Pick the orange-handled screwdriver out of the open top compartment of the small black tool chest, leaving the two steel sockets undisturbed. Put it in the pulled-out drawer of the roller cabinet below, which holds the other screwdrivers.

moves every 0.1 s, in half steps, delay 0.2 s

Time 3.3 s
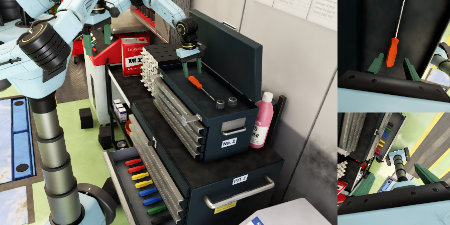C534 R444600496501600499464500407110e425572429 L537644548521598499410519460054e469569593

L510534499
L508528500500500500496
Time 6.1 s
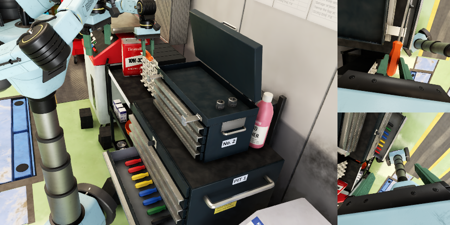C534 R444600496501600499464500407110e425573429 L482637579505599485406499465028e434604644

L448536505494504514500e472564497
L441560500490504518500e452558503
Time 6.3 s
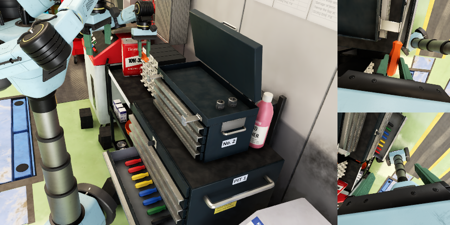C534 R444600496501600499464499407110e425573429 L476641580500598482406493466028e434624642

L438584498487504521500e435550509
L439592493487506521500e432530512
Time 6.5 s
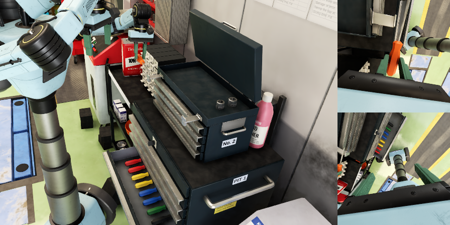C534 R444600496501600499464500407110e425573429 L470645581494598479406487468028e429630642

L443592489490506518500e438508515
L446596486492504517500e448498513
